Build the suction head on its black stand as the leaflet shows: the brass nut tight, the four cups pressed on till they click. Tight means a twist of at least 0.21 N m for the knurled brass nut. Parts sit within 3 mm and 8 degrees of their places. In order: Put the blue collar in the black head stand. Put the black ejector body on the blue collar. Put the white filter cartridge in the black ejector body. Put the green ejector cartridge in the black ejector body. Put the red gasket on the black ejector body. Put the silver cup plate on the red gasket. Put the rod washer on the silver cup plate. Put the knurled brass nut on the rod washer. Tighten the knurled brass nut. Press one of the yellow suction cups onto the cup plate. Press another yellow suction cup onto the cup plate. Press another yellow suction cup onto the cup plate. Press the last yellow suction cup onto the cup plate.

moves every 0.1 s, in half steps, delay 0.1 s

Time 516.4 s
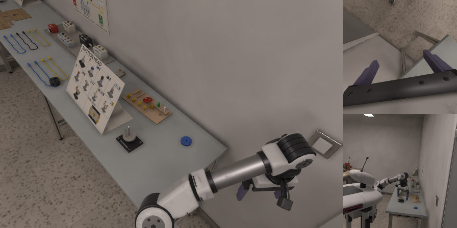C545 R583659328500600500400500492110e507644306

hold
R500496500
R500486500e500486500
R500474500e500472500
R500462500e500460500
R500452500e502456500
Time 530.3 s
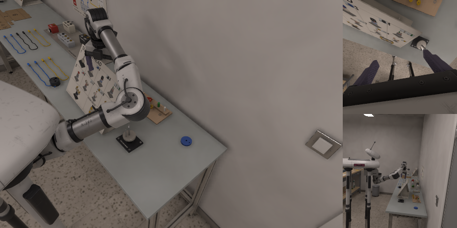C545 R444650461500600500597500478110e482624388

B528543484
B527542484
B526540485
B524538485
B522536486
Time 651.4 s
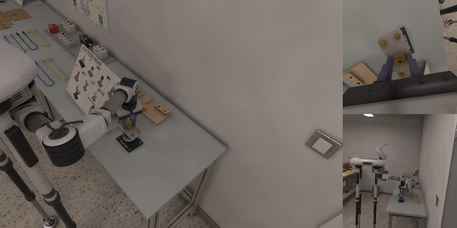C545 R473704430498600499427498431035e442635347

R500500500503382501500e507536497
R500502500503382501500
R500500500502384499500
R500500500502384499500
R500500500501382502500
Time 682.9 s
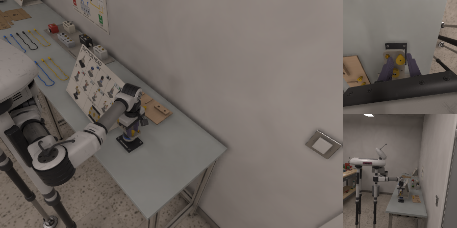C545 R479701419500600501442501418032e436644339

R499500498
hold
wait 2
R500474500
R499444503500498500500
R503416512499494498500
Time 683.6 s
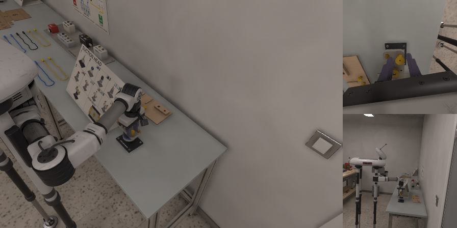C545 R479700418500600501442500418032e436643339

R507404528500490500500
R510412554500482500500
R514436578500476500500e555472564
R517470599500472500500
R518498607500470500500
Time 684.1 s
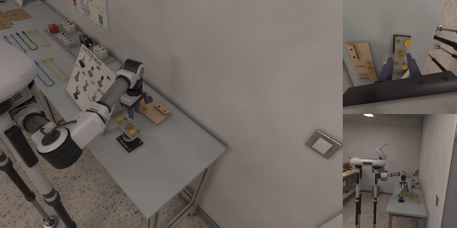C545 R481679429500600501453501412032e442633348

R515520608500468500500
R512534607500466500500
R509546604499464498500
R507556598501464497500
R503562595502464499500
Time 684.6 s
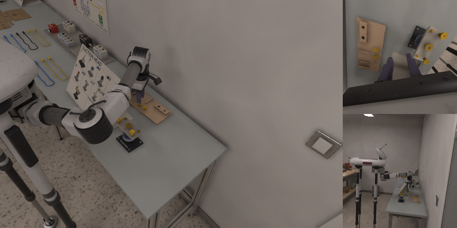C545 R485684456500600500480500402032e459634370

R502566592502466499500
R496570588500470500500
R493574585501474497500
R487578581501478497500
R480580575502484499500e516548569
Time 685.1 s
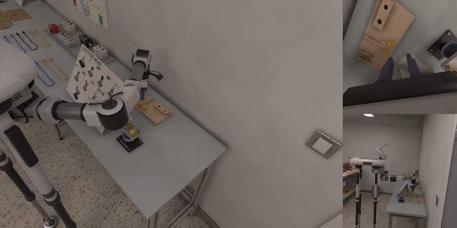C545 R484701480500600500509500400032e468643391

R476574559500490500500e511546556
R476560542
R485532521
R495510509
hold
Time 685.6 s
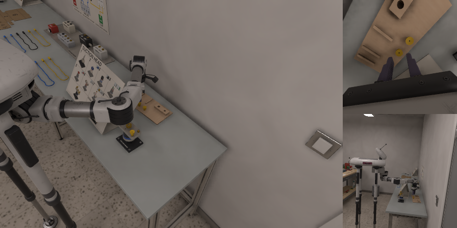C545 R479717494500600500517500402032e470652404

hold
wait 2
Re498480501
Re494448502
Re489422511
Re484416515
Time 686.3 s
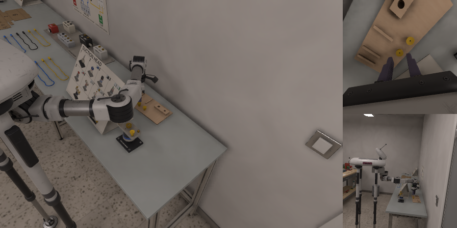C545 R479717494500600500517500401032e469643405

Re481420518
Re478422521
Re475424525
R500498500502500499500e471428529
Re463420538
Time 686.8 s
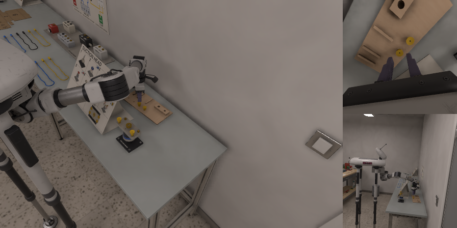C545 R479717494500600500517500402032e464625411

R503496501e463428538
Re481466523
hold
hold
R500498500
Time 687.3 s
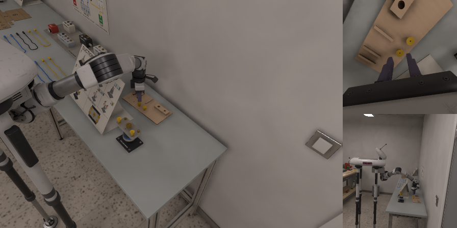C545 R479717494500600500517500401032e459615416

hold
R500504500
R500520500e512522497
R498536501e521542494
R498544501499500503500e527554492
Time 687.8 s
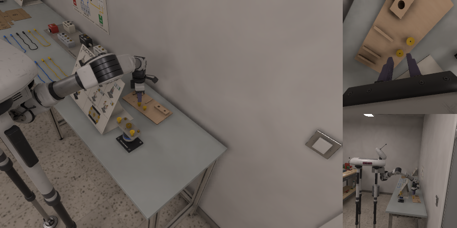C545 R479720494500600500517500401032e462620416

R500544500e523552493
R500536500e517542495
R499526498e512532493
R500512500
hold
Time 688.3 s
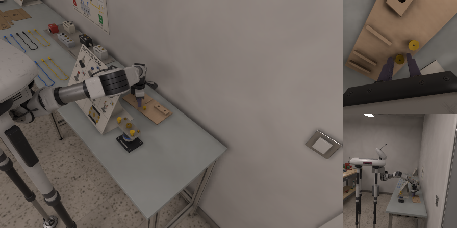C545 R479728494499600500517500401032e466629414

hold
R500500500500500500484
hold
hold
hold
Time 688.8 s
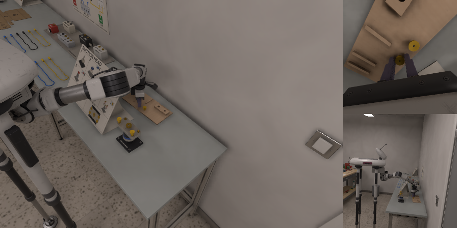C545 R479729494499600500517500401020e466629414

R500500500500500500494
hold
hold
R500500500500500500492
hold
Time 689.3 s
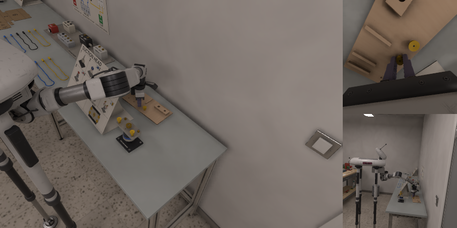C545 R479729494499600500517500401014e466629414

hold
hold
hold
R500472500e502504484
R499442498500498500497e505510468
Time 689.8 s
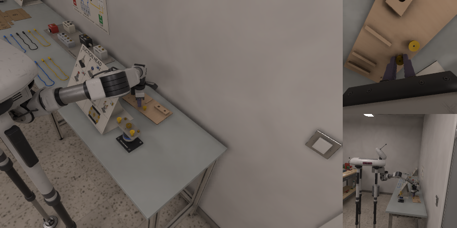C545 R479728494499600500517500401018e466629414

R500414494500492500500e503504458
R499400487500484500492e500500457
R500394478500476500490e500502451
R499396466498468501490e497500448
R501398452498462501500e491488445
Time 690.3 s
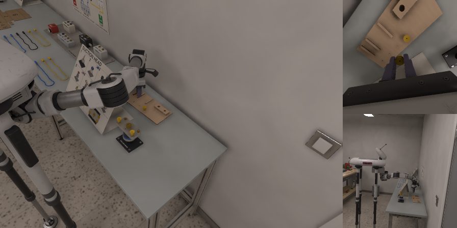C545 R479704491500600501530500405020e466630404

R500404444499458503500e491496439
R499414432501456502500e488500432
R499426421500454500500e481494426
R498436408498452501500e474490418
R495450401498452501500
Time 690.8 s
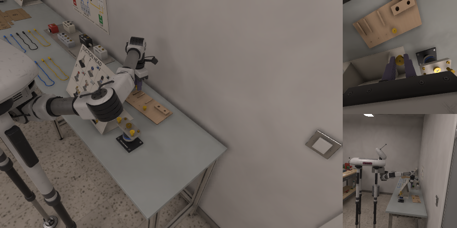C545 R479681473500600501564500423020e463629386

R491470394498454501500
R487490391498456501500
R480518396499460503500e454516406
R473546410499464503500
R466574440498472501500
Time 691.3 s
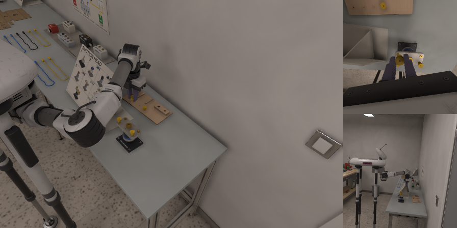C545 R475680445500600500590500456020e450632358

R462590470500478500500
R468584495
R475566508
R487538510
R495514504500500500500
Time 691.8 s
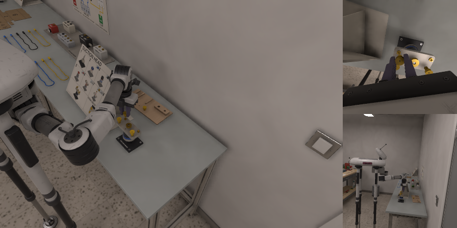C545 R467698442500600500594500465020e450641354

hold
hold
R501506502
R501512502
R501516502
R500516500
